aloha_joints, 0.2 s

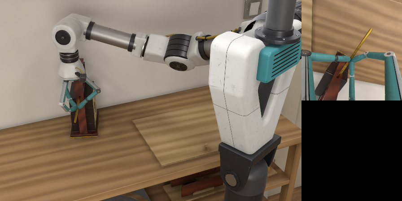R joints 62 0 -45 57 -141 105 166, 628 62 146, 1 -1 -100, 63 77 0, 2, tips 0 -11 167, 5 4 168, -5 3 168. Torso joints 500. Base. Camera -394 725 878, 61 -61 -50, -71 -70 -1
[1.087, 0.005, -0.784, 0.987, -2.453, 1.837, 2.905, 0.01, 0.000, -0.011, 0.167, 0.005, 0.004, 0.168, -0.005, 0.003, 0.168, 0.500, 0.000, 0.000, 0.000]

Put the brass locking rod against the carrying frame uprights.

[1.094, 0.008, -0.781, 0.970, -2.452, 1.831, 2.892, 0.00, 0.000, -0.008, 0.165, 0.001, 0.000, 0.165, 0.000, 0.000, 0.165, 0.500, 0.000, 0.000, 0.000]
